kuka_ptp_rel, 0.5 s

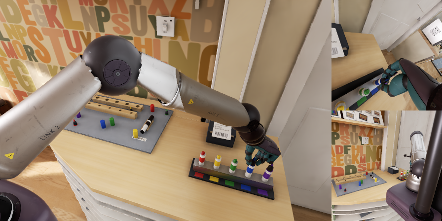R joints 45 61 -10 60 5 26 3, 517 -547 120, -7 1 -100, 57 -82 -5, 13, tips 16 29 125, 23 57 125, 7 56 125, -10 43 56, -22 42 51. Torso joints 705. Base. Camera 18 -400 643, 76 26 -59, 32 -95 0

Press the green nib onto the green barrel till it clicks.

PTP_REL {A1 -5.42, A2 -5.43, A3 1.29, A4 4.81, A5 -0.89, A6 0.38, A7 -0.55}
GRIP(34.4)
SET_thumb({thumb_x -1.3, thumb_y -4.8, thumb_z 0.1})
SET_index({index_x 0.5, index_y 12.5, index_z 0.0})
SET_middle({middle_x -0.2, middle_y 14.1, middle_z 0.0})
SET_ring({ring_x 0.4, ring_y -2.5, ring_z 6.3})
SET_little({little_x 0.6, little_y -2.8, little_z 7.4})
